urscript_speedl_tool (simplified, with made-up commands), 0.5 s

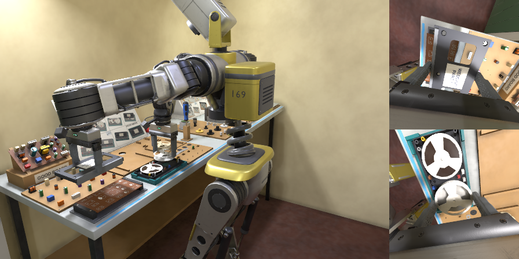R -132 436 1106, 0 100 0, -84 0 54, 85. L -347 372 847, 0 100 0, -84 0 54, 101. Base. Camera 1304, -1 30 95, 100 2 0

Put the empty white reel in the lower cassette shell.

right: speedl(in_tool([0.000, -0.012, 0.012, 0.00, 0.00, 0.00]), a=5)
right: rq_move(72)
left: speedl(in_tool([0.000, 0.000, 0.000, 0.00, 0.00, 0.00]), a=5)
left: rq_move(35)
set_base([0.000, 0.000, 0.000])
